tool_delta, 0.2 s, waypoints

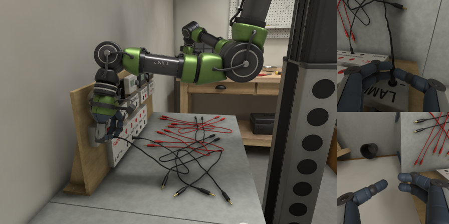R 89 197 1340, -20 98 4, -19 0 -98, 19, tips 0 -19 129, 12 18 131, -12 18 131. L -173 291 608, 0 96 27, -26 26 -93, 2, tips 0 10 126, 12 -9 129, -12 -10 131. Base. Camera 1252, -1 33 95, 100 2 0

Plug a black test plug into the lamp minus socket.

R500500500500500500501t500500500i500500500m500500500 L491500499500498500498t500488493i500511494m500514491 B500500500
